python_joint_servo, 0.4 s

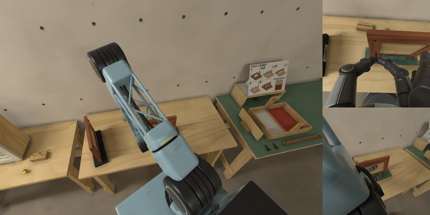R joints -4 61 -6 142 15 -64 105, 557 -96 238, 64 -29 -72, -41 -91 1, 4, tips 0 -15 175, 30 119 162, 0 12 178, -30 117 163. Torso joints 850. Camera 4 158 1179, 54 -39 -74, -59 -81 0
arm.servo_j([-0.064, 1.057, -0.104, 2.476, 0.260, -1.110, 1.831])
arm.gripper.move(0.004)
arm.move_thumb(0.000, -0.015, 0.175)
arm.move_index(0.030, 0.119, 0.162)
arm.move_middle(0.000, 0.012, 0.178)
arm.move_ring(-0.030, 0.117, 0.163)
torso.move(0.850)

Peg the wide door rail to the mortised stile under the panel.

arm.servo_j([-0.074, 1.318, -0.041, 2.366, 0.388, -1.420, 1.859])
arm.gripper.move(0.000)
arm.move_thumb(0.000, -0.011, 0.174)
arm.move_middle(0.000, 0.006, 0.176)
arm.move_ring(-0.030, 0.118, 0.163)
